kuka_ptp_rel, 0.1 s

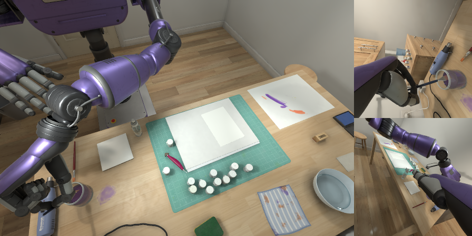R joints 98 71 -82 146 74 -60 43, 522 -235 959, 3 10 -99, 78 62 9, 54, tips 97 182 130, 48 255 166, 8 269 179, -31 254 171, -69 210 155. L joints 82 1 -67 64 55 -45 -40, 1017 -194 945, 68 -4 -73, -5 99 -10, 0, tips 29 -69 196, 32 -93 198, 12 -79 110, -18 -75 98, -39 -73 89. Torso joints 353. Camera 1175 149 1507, -50 19 -84, 35 93 1

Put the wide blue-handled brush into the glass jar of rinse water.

L: PTP_REL {A1 -0.55, A2 0.18, A3 -0.11, A4 0.43, A5 -0.56, A6 0.23, A7 0.31}
